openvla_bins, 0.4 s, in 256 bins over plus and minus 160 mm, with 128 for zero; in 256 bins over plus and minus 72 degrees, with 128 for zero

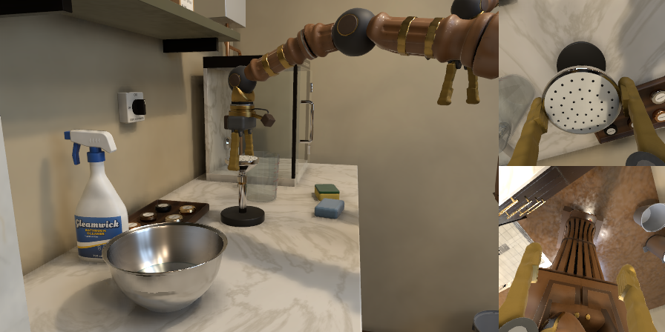R 505 -160 895, 1 98 21, 87 -11 48, 100. L -19 -11 978, -1 98 20, -38 19 -91, 92. Camera 349, 0 -98 -21

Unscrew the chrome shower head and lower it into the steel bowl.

128 128 128 128 128 128 255 128 127 128 127 44 111 204
